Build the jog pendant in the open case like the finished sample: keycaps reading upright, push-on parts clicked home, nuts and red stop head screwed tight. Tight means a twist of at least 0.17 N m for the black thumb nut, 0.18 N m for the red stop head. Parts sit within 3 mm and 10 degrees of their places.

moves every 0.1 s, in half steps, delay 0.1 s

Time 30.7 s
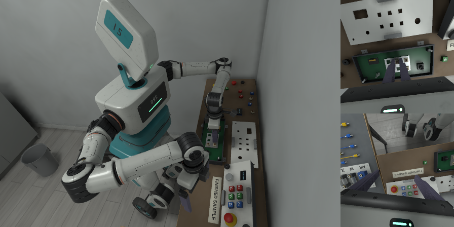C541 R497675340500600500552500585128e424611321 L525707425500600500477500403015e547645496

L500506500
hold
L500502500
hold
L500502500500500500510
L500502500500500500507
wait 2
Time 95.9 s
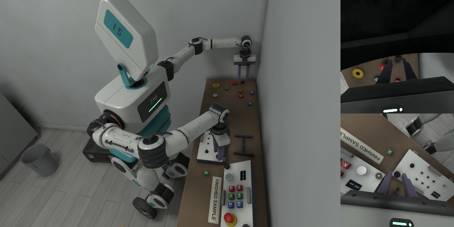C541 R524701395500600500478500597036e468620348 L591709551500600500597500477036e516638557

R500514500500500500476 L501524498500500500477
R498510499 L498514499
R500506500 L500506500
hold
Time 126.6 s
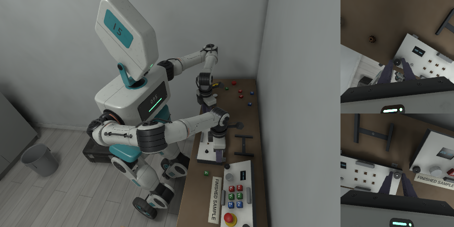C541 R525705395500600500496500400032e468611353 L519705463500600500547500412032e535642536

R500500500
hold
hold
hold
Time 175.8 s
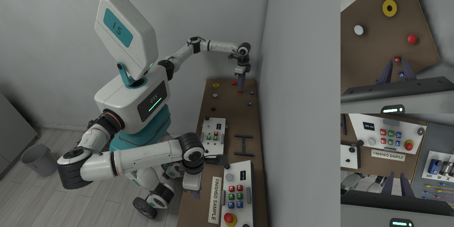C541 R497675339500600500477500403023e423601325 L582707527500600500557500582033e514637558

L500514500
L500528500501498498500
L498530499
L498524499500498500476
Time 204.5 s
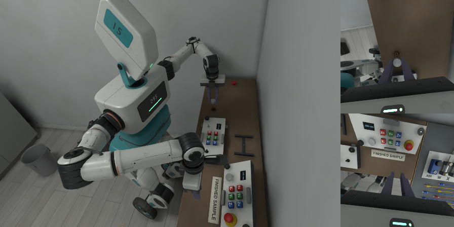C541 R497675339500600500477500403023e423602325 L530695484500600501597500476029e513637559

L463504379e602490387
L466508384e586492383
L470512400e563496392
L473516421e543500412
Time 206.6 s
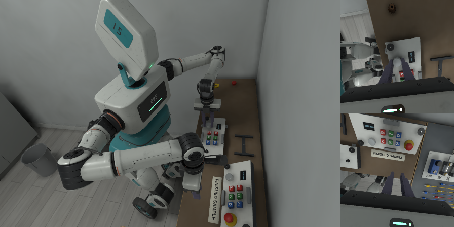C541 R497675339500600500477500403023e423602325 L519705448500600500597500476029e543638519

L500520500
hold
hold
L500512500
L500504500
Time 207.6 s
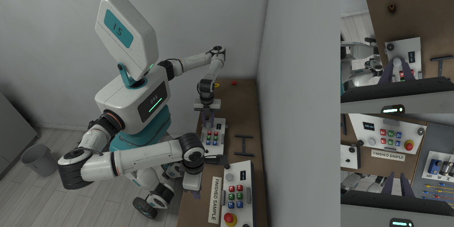C541 R497675339500600500477500403023e423602325 L519705448500600500597500476029e543638519

L500500500
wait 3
L500500500500500500510
L500500500500500500507
hold
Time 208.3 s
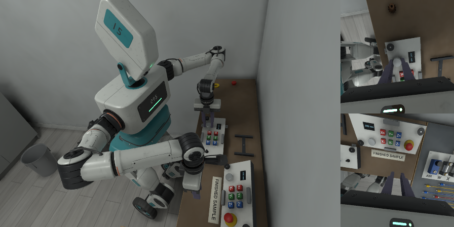C541 R497675339500600500477500403023e423602325 L519705448500600500597500476029e543638519

hold
L500494500
L500480500
L505468515
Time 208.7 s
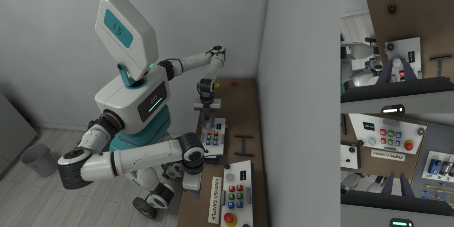C541 R497675339500600500477500403023e423602325 L519704448500600500597500476036e543638519

L523466552
L536470589500500500523
L538480611
L537488621
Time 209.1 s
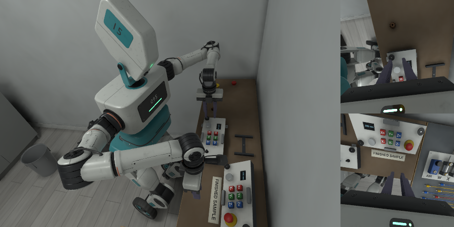C541 R497675339500600500477500403023e423602325 L525697462501600499597499476036e537636533

L535494625
L534498629
L534500629
L532502628e385508565
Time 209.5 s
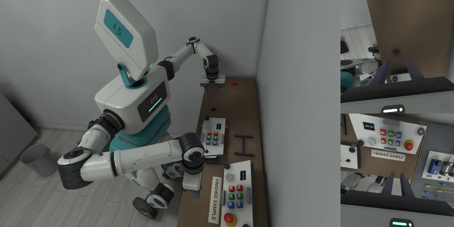C541 R497675339500600500477500403023e423602325 L532696489500600499597500476059e513637559

L532504628e394510547
L532508628e404508531
Re501500498 L532510628e417506521
L532512628e433506513
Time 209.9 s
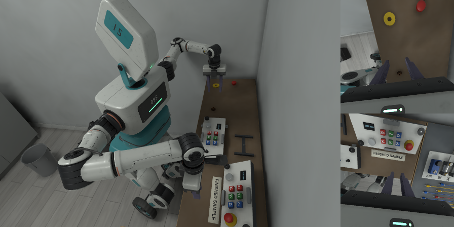C541 R497675339500600500477500403023e423603325 L539697517500600499597500476059e488638570

L531516626e448502508
L525522617e460504504
L521526600
L515528577
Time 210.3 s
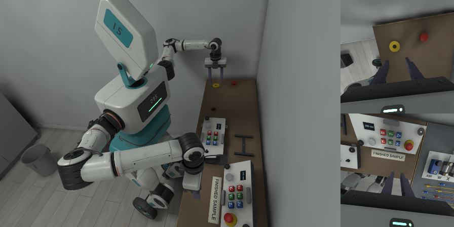C541 R497675339500600500477500403023e423602325 L544700543500600499597500476059e475640572

L509532549
L503528525
L503518510
L501508503
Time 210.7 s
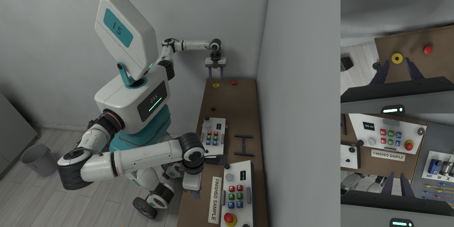C541 R497675339500600500477500403023e423602325 L545706552500600499597500476059e473639572

hold
hold
L500516500
L500532500
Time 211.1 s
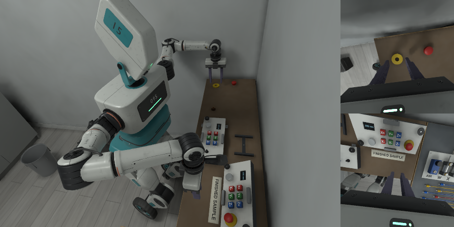C541 R497675339500600500477500403023e423602325 L546707552500600500597500476059e473639572

L500534500
L500526500500500500476e500508500
L500516500
hold
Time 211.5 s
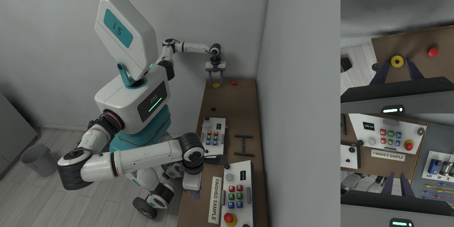C541 R497676339500600500477500403023e423602325 L545714552500600500597500476059e473640572

L502502501
hold
hold
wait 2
L500472500
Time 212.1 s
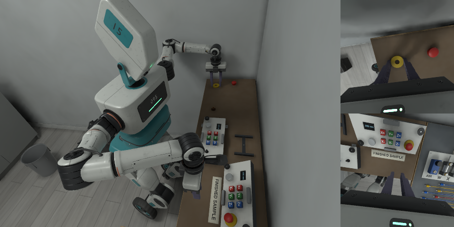C541 R497675339500600500477500403023e423602325 L546714552500600500597500476044e473640572

L497444490
L489436451e509498499
L481446405e517502500
L474460378e536502497
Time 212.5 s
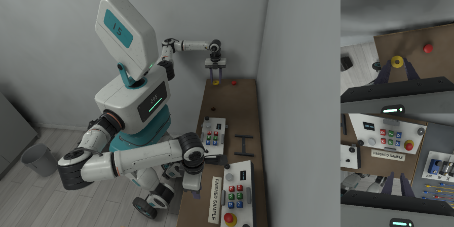C541 R497675339500600500477500403023e423602325 L545705548501600500597499476044e473639572

L470474368e552498494
L469484364e568494490
L467488363e584496481
L467490363e601496471
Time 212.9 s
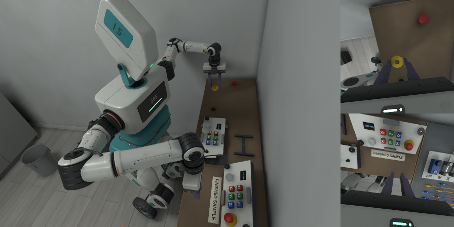C541 R497675339500600500477500403023e423602325 L539698520501600501597500476044e484639571

L467492363
L468496361
L466496360
L466496360
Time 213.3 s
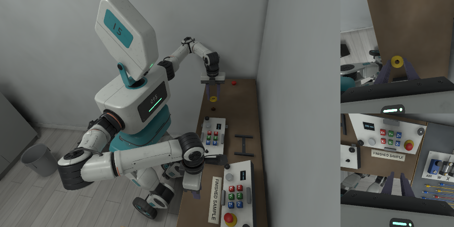C541 R497675339500600500477500403023e423602325 L532696490501600501597500476044e510637561

L466498360e619490375
L466500360e604484360
L468502361
L466504360
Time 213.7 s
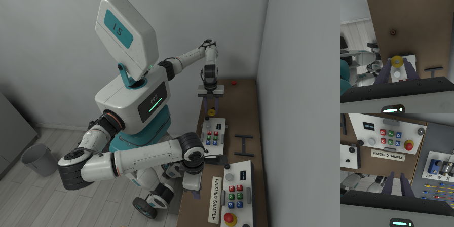C541 R497675339500600500477500403023e423602325 L525696461500600501597500476044e536635534

L466504360
L465506362
L466508367e506496357
L469512381e494494377
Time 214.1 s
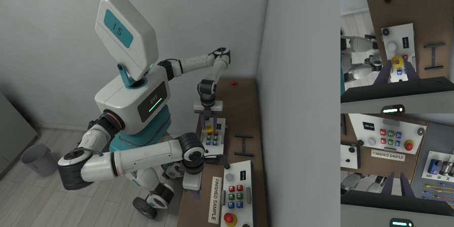C541 R497675339500600500477500403023e423602325 L518696431500600501597500476044e547634499

L477514399e487500401
L481514426
L486516452
L495512474
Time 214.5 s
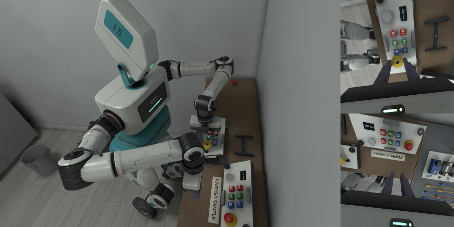C541 R497675339500600500477500403023e423603325 L512699410500600501597500476044e545634477

hold
hold
hold
L500510500
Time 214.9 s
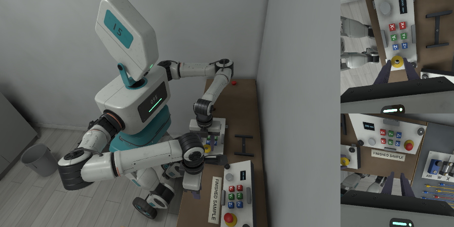C541 R497675339500600500477500403023e423603325 L512700406500600500597500476044e544634474

L500518500
L500518500
L500514500
L500512500
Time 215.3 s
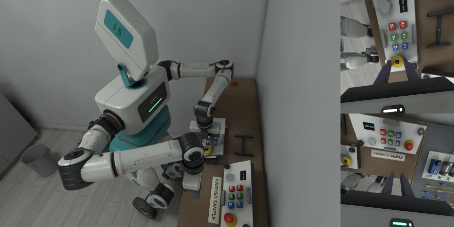C541 R497675339500600500477500403023e423603325 L512703406500600500597500476044e544636474

L500510500
L500508500
L500506500
hold
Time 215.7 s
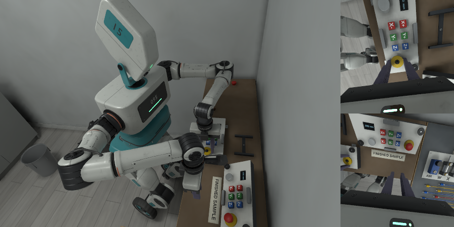C541 R497675339500600500477500403023e423603325 L512705406500600500597500476044e544637474

hold
hold
L500500500500500500510
L500500500500500500508
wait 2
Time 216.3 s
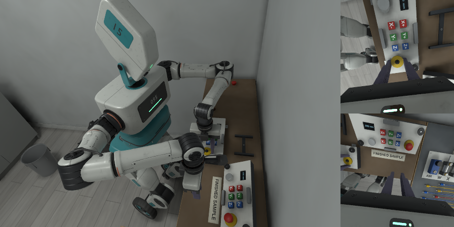C541 R497675339500600500477500403023e423603325 L512706406500600500597500476052e544637474

L500490500
L500472500
L510462523
L532466568
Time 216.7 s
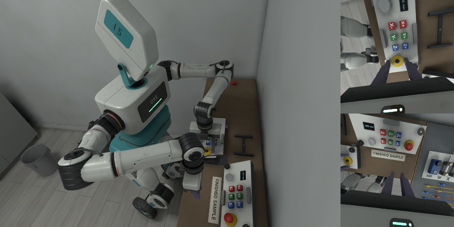C541 R497675339500600500477500403023e423603325 L512703406500600500597500476052e544636474

L546476602500500500493
L554486615
L556490620
L556494622
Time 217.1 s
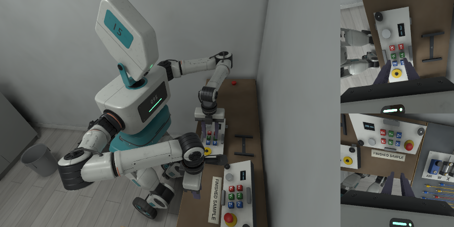C541 R497675339500600500477500403023e423603325 L520697426501600499597499476045e547634496

L557496625
L557498625e452500636
L557500625
L556500622
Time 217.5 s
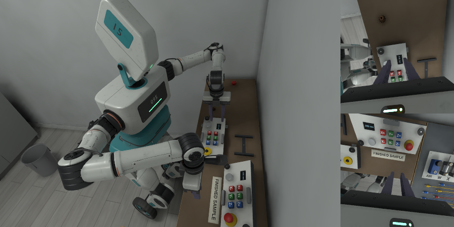C541 R497675339500600500477500403023e423603325 L532696452500600499597499476045e540635528

L556502622
L557502623
L557502623
L557502623
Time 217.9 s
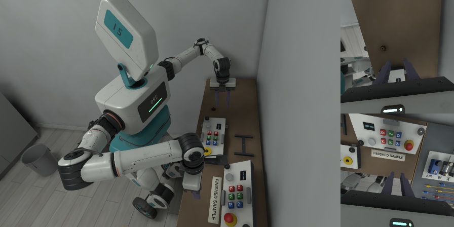C541 R497675339500600500477500403023e423603325 L544696479500600499597500476045e522637551

L557504623
L556506622
L556508622
L557508623
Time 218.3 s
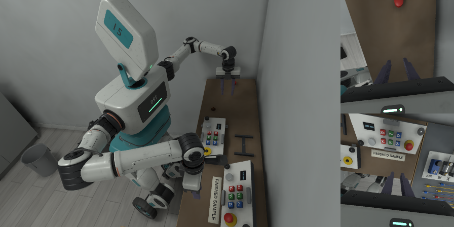C541 R497675339500600500477500403023e423603325 L557697506500600499597500476045e507637563

Re500498500 L556510620e477506510
L555514618
L552516608
L545520595
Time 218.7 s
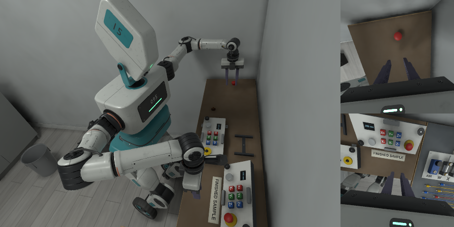C541 R497675339500600500477500403023e423602325 L568699533500600499597500476045e501638566

L534522567
L521526540
L512524520
L508516507
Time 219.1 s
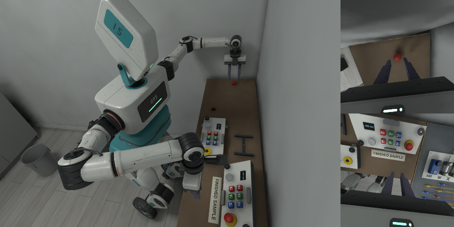C541 R497675339500600500477500403023e423602325 L575704549500600499597500476045e502637565

L504508501
hold
hold
hold
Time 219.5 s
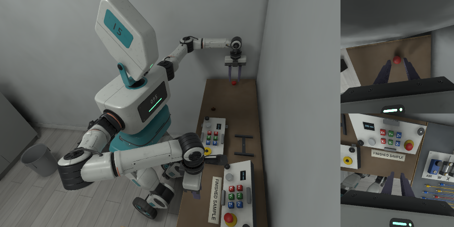C541 R497675339500600500477500403023e423602325 L576706550500600500597500476045e502637565

L500512500
L501524503
L501526503
L500522500500500500475
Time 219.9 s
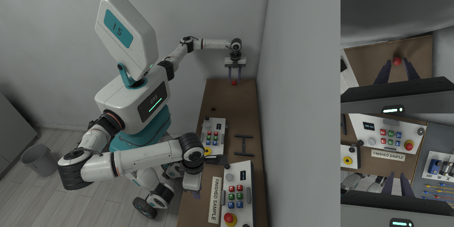C541 R497675339500600500477500403023e423602325 L576710550500600500597500476045e502637565

L500514500
L500506500
hold
hold
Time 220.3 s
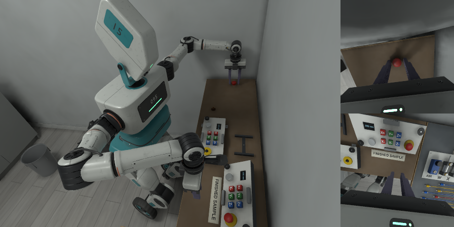C541 R497675339500600500477500403023e423602325 L576712550500600500597500476035e503637565

hold
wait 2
L500472500
L497444492500494500500
L481436456500468500500
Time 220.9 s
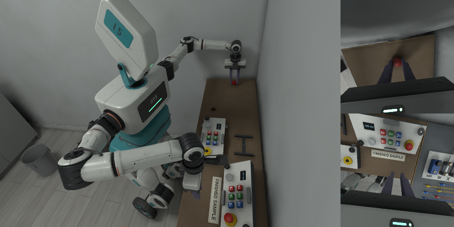C541 R497675339500600500477500403023e423602325 L576710550500600500597499476030e502637565

L462446416499440502500e492504505
L449462392499432502500e497506503
L445476382499434502500e507502498
L444484378499438502500e518498492
